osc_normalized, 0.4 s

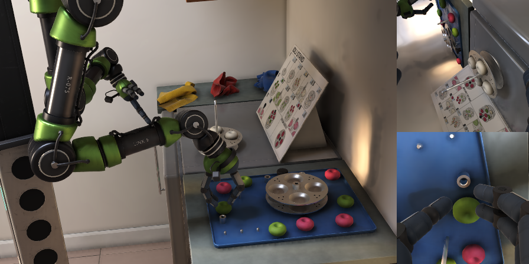R 339 -278 920, 0 0 -100, -85 53 0, 23, tips 0 -20 145, 12 20 146, -12 20 146. L 345 298 986, 18 -92 -35, 30 39 -87, 126, tips 0 75 145, 12 -74 147, -12 -74 147. Base. Camera -230 -1378 1704, 38 82 -42, 89 -45 -7

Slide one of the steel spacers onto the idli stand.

[-0.014, -0.029, -0.083, 0.000, 0.000, 0.000, 0.61, 0.000, -0.012, 0.002, 0.000, 0.006, 0.000, 0.000, 0.000, 0.000, 0.000, 0.000, 0.000, 0.000, 0.000, 0.000, -1.00, 0.000, 0.000, 0.000, 0.000, 0.000, 0.000, 0.000, 0.000, 0.000, 0.000, 0.000, 0.000]
